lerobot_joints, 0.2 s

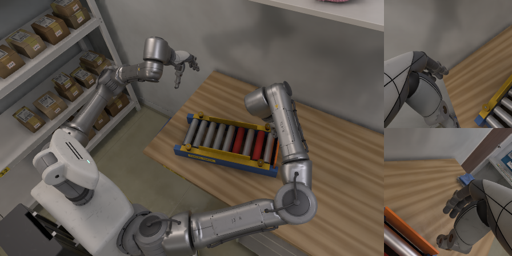R joints 81 67 -59 89 -121 109 -88, 665 -358 225, 0 0 -100, 48 -88 0, 42, tips 14 22 134, 25 80 135, 6 80 135, -11 81 131. L joints 82 37 -38 111 59 -116 72, 641 67 348, 0 0 -100, -100 0 0, 104, tips 9 10 133, 25 -112 135, 7 -113 135, -11 -113 131. Torso joints 628. Base. Camera 59 -505 1103, 41 43 -80, 59 -80 -12
{"right_j1.pos": 81.1, "right_j2.pos": 66.5, "right_j3.pos": -58.5, "right_j4.pos": 89.3, "right_j5.pos": -120.9, "right_j6.pos": 108.6, "right_j7.pos": -88.0, "right_grip.pos": 41, "right_thumb_x.pos": 13.9, "right_thumb_y.pos": 21.7, "right_thumb_z.pos": 133.7, "right_index_x.pos": 24.6, "right_index_y.pos": 80.0, "right_index_z.pos": 135.0, "right_middle_x.pos": 6.5, "right_middle_y.pos": 80.1, "right_middle_z.pos": 135.3, "right_ring_x.pos": -11.3, "right_ring_y.pos": 81.2, "right_ring_z.pos": 131.4, "left_j1.pos": 82.1, "left_j2.pos": 36.6, "left_j3.pos": -38.4, "left_j4.pos": 110.7, "left_j5.pos": 59.2, "left_j6.pos": -115.8, "left_j7.pos": 71.9, "left_grip.pos": 100, "left_thumb_x.pos": 8.8, "left_thumb_y.pos": 9.9, "left_thumb_z.pos": 133.1, "left_index_x.pos": 24.9, "left_index_y.pos": -112.5, "left_index_z.pos": 134.8, "left_middle_x.pos": 6.5, "left_middle_y.pos": -112.6, "left_middle_z.pos": 135.3, "left_ring_x.pos": -11.3, "left_ring_y.pos": -113.2, "left_ring_z.pos": 131.3, "t1.pos": 628.5, "forward.pos": 0.0, "left.pos": 0.0, "turn_left.pos": 0.0}

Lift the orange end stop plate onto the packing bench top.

{"right_j1.pos": 84.5, "right_j2.pos": 61.8, "right_j3.pos": -66.1, "right_j4.pos": 82.6, "right_j5.pos": -119.6, "right_j6.pos": 108.0, "right_j7.pos": -80.3, "right_grip.pos": 41, "right_thumb_x.pos": 13.5, "right_thumb_y.pos": 21.4, "right_thumb_z.pos": 134.2, "right_index_x.pos": 24.6, "right_index_y.pos": 80.2, "right_index_z.pos": 135.0, "right_middle_x.pos": 6.4, "right_middle_y.pos": 79.8, "right_middle_z.pos": 135.1, "right_ring_x.pos": -11.3, "right_ring_y.pos": 81.0, "right_ring_z.pos": 131.4, "left_j1.pos": 81.8, "left_j2.pos": 36.6, "left_j3.pos": -38.6, "left_j4.pos": 111.1, "left_j5.pos": 59.1, "left_j6.pos": -115.7, "left_j7.pos": 72.0, "left_grip.pos": 100, "left_thumb_x.pos": 8.8, "left_thumb_y.pos": 9.9, "left_thumb_z.pos": 133.1, "left_index_x.pos": 24.9, "left_index_y.pos": -112.5, "left_index_z.pos": 134.8, "left_middle_x.pos": 6.5, "left_middle_y.pos": -112.6, "left_middle_z.pos": 135.3, "left_ring_x.pos": -11.3, "left_ring_y.pos": -113.2, "left_ring_z.pos": 131.3, "t1.pos": 631.7, "forward.pos": 0.0, "left.pos": 0.0, "turn_left.pos": 0.0}
